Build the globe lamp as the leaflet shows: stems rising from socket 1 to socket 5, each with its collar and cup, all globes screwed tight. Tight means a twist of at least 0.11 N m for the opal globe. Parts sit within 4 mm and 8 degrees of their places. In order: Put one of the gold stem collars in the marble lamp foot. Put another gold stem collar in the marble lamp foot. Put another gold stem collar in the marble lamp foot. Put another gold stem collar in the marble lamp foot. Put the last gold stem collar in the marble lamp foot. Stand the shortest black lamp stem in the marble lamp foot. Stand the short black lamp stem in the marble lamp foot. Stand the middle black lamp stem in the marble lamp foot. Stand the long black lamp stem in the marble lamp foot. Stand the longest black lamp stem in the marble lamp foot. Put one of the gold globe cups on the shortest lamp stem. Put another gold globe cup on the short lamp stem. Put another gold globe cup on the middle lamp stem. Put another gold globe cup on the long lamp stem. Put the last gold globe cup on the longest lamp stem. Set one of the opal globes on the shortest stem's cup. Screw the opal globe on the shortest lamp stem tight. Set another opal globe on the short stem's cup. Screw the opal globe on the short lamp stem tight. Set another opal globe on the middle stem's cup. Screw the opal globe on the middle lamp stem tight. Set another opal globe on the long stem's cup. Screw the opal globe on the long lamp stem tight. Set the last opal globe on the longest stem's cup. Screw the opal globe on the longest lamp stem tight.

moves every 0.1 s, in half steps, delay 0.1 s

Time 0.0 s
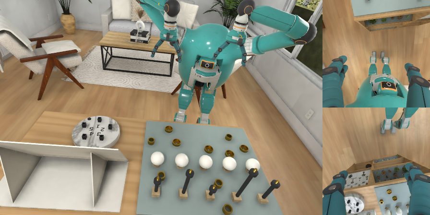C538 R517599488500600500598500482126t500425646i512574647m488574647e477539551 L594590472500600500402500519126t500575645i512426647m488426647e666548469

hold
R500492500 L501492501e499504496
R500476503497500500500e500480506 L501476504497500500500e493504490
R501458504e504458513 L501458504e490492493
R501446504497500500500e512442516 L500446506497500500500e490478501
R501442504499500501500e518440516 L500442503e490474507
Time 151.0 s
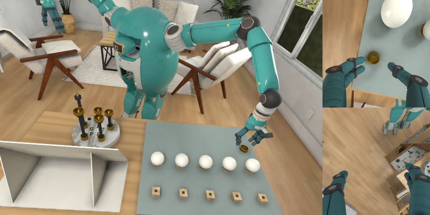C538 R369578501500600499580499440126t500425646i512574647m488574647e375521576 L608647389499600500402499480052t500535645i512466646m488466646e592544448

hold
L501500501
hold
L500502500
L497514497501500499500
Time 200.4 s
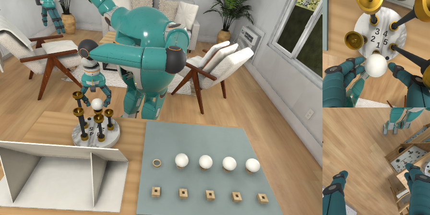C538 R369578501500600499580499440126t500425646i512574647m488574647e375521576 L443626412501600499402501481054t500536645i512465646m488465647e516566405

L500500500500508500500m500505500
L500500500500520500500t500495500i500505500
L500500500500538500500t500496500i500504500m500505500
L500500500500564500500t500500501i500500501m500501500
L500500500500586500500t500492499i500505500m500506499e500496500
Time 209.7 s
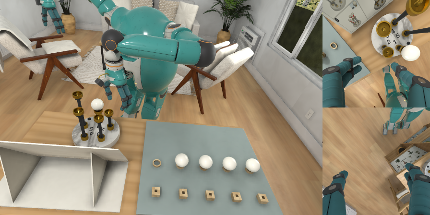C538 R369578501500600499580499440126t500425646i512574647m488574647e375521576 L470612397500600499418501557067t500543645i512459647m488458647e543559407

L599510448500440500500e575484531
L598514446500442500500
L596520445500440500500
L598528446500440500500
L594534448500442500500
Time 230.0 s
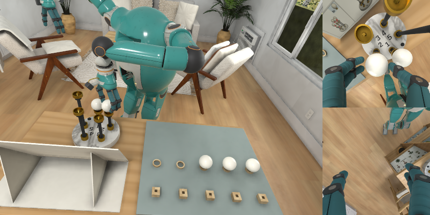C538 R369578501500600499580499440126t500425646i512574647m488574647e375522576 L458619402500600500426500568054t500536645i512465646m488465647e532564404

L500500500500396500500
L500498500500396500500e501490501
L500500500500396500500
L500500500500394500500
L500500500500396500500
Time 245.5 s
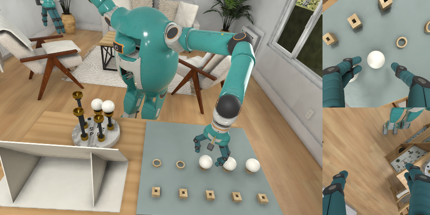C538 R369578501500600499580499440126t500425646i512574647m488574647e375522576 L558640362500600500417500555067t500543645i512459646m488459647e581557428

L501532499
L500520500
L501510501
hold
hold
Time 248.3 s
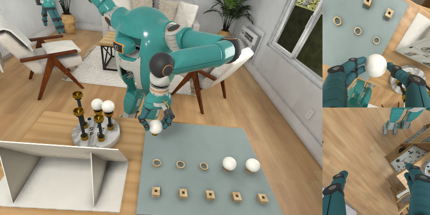C538 R369578501500600499580499440126t500425646i512574647m488574647e375521576 L503615374501600500409501458044t500531645i512470646m488469646e564557415

L393460521500444500500
L395462522501446499500
L392462525501446499500
L393466524500446500500
L400474522500450500500
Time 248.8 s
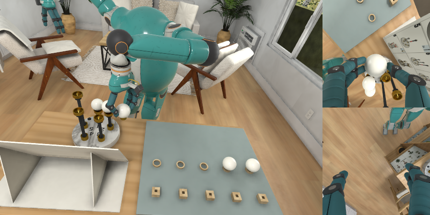C538 R369578501500600499580499440126t500425646i512574647m488574647e375521576 L473604380501600501442501418044t500531645i512470646m488469646e541558407

L413484519500456500500
L439502514499468501500
L462514509499478501500
L481512504
L494502500501496501500
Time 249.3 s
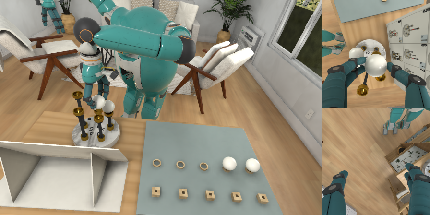C538 R369578501500600499580499440126t500425646i512574647m488574647e375521576 L453602384500600500475500403044t500531645i512470646m488469646e522557405

hold
hold
L501502501
L500504500
L500508500
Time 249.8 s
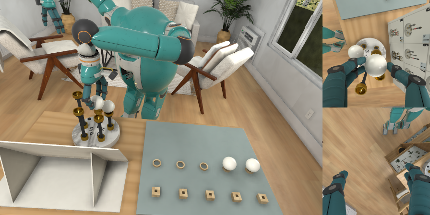C538 R369578501500600499580499440126t500425646i512574647m488574647e375521576 L452602384500600501477501403044t500531645i512470646m488469646e522558405

L500510500
L501510499
L501510499
L501510499
L501510499
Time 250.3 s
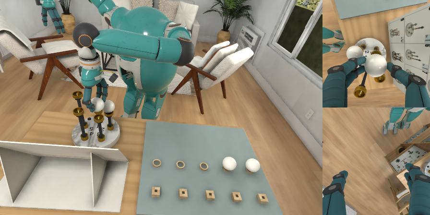C538 R369578501500600499580499440126t500425646i512574647m488574647e375521576 L452605384500600501477501403044t500531645i512470646m488469646e522559405

L500510500
L500510500
L500510500
L500510500
L501510499
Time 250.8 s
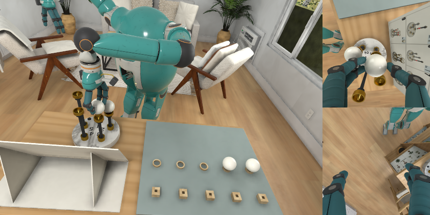C538 R369578501500600499580499440126t500425646i512574647m488574647e375521576 L452607384500600501477501403044t500531645i512470646m488469646e523560405

L501510499
L500510500
L500510500
L500510500
hold
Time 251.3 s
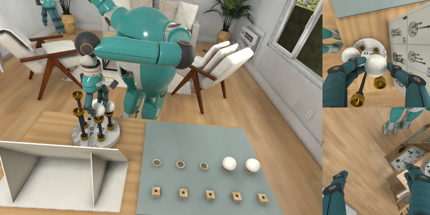C538 R369578501500600499580499440126t500425646i512574647m488574647e375521576 L452611384500600501477501403044t500531645i512470646m488469646e523561405

hold
L500504500500546500500t500486496i500511498m500512497
L500504500500590500500t500480494i500515497m500516496
L500504500500604500500i500516496e500498500
L500504500500606500500t500479494m500517496
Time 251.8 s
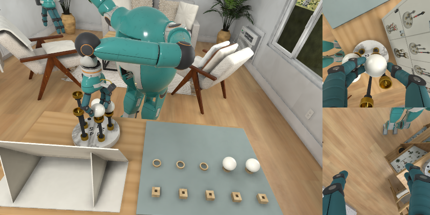C538 R369578501500600499580499440126t500425646i512574647m488574647e375521576 L452611384500600501446500416044t500530645i512470646m488470646e523562405

L501504501500608500500
L501506501500608500500
L503506500500608500500
L501504499500606500500
L501504499500606500500
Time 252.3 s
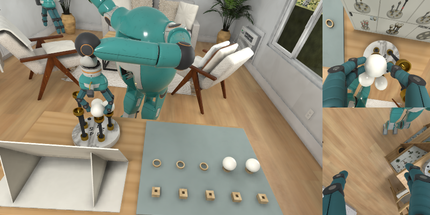C538 R369578501500600499580499440126t500425646i512574647m488574647e375521576 L452611384500600500400500491043t500530645i512470646m488470646e523562405

L501506499500608500500
L503506500499606499500
L503506500499606499500
L501506499500608500500
L501506499500608500500
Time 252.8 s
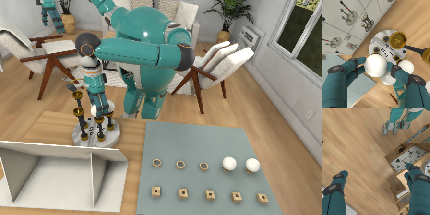C538 R369578501500600499580499440126t500425646i512574647m488574647e375521576 L452611384499600500447499585043t500530645i512470646m488470646e523563404

L501506499499606499500
L501506499499606499500
L500504497500608500500
L500504497500608500500
L500506500499608501500
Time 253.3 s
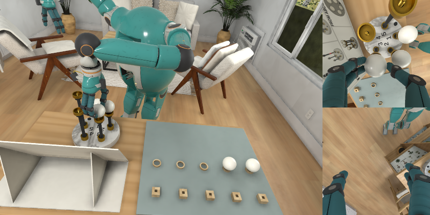C538 R369578501500600499580499440126t500425646i512574647m488574647e375521576 L452611384500600501544499590043t500530645i512470646m488470646e523564404

L500506500499600501500
L501504499500562500500
L500504497500522500500
hold
hold
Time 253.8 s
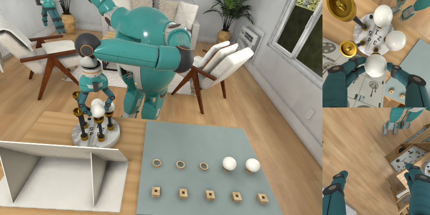C538 R369578501500600499580499440126t500425646i512574647m488574647e375521576 L452611384500600501591500542043t500530645i512470646m488470646e523565404

L500500500
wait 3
L500504500500498500500t500483495i500514497m500514497
L500506500500492500500t500493498i500506499m500506499
L500506500500480500500t500501500i500499500m500499500
L501506499500464500500t500502500i500498500m500498500
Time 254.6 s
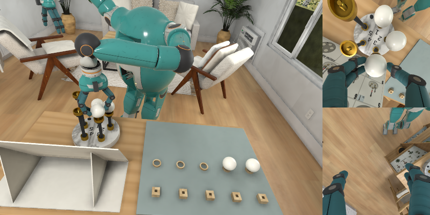C538 R369578501500600499580499440126t500425646i512574647m488574647e375521576 L452611384500600501590500545044t500531645i512470646m488470646e523565404

L501504499500434500500t500502500i500497500m500497500
L500504500500406500500t500503500i500496500m500496500
L500500500500396497500i500497500m500497500
L500500500500396497500
L500500500500396500500t500501500
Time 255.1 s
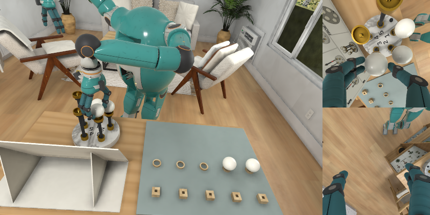C538 R369578501500600499580499440126t500425646i512574647m488574647e375521576 L452612384500600501542499591052t500535645i512466646m488466646e523565404

L500500500500396500500
L500500500500394500500
L500500500500396500500
L500500500501396499500
L500500500501396499500
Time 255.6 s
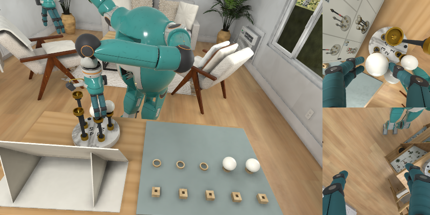C538 R369578501500600499580499440126t500425646i512574647m488574647e375521576 L452612384500600500454500589053t500536645i512466646m488465646e523565404

L500500500499396499500
L500500500499394499500
L500500500500394500500
L500500500501394499500t500501500
L500502500501394499500
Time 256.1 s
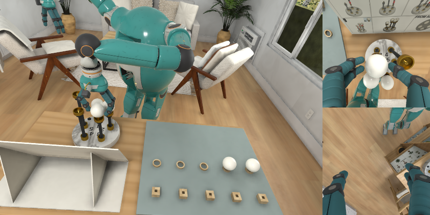C538 R369578501500600499580499440126t500425646i512574647m488574647e375521576 L452612384500600500400500500053t500536645i512466646m488465646e523564404

L499502501500396500500
L500500500500396500500
L500500500501396499500e501490501
L500500500501394499500
L500500500499394499500
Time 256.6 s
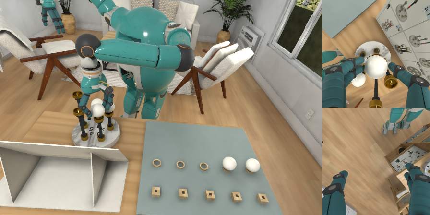C538 R369578501500600499580499440126t500425646i512574647m488574647e375521576 L452612384500600501446501416054t500536645i512466646m488465646e523563404

L500500500499396499500
L500500500500396500500t500500501i500499501
L500500500501394499500
L500500500501396499500
L500500500500394500500
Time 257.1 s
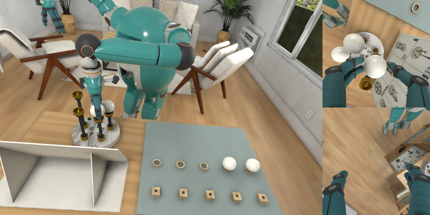C538 R369578501500600499580499440126t500425646i512574647m488574647e375521576 L452612384500600500533500406055t500537645i512465646m488465646e523562405

L500500500500394500500
L500500500500396500500
L500500500500404500500
L500500500501440499500
L500500500501478499500
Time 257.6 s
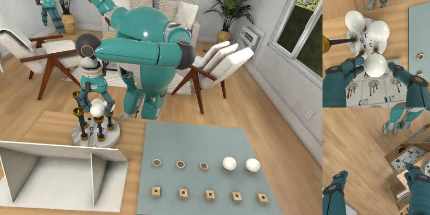C538 R369578501500600499580499440126t500425646i512574647m488574647e375521576 L452612384500600500599500484055t500536646i512464647m488465646e524562405

L500500500
hold
Lt500495500i500505500m500504501
L500500500499504501500
L500500500500508500500t500495500i500505500m500505500
L500500500500520500500t500495500i500505500m500505500
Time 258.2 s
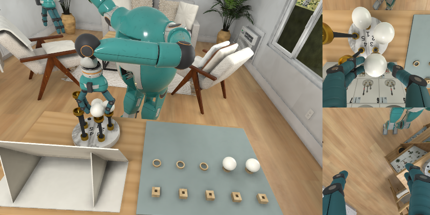C538 R369578501500600499580499440126t500425646i512574647m488574647e375521576 L452612384500600500600500493049t500533646i512467647m488467647e523561405

L500500500500538500500t500492498i500506498m500505498
L500500500500566500500t500484495i500512497m500511497
L500500500500592500500t500478493i500517496m500515496
L500500500500602503500t500480494i500517496
L500500500500604503500t500479493i500519495m500516496
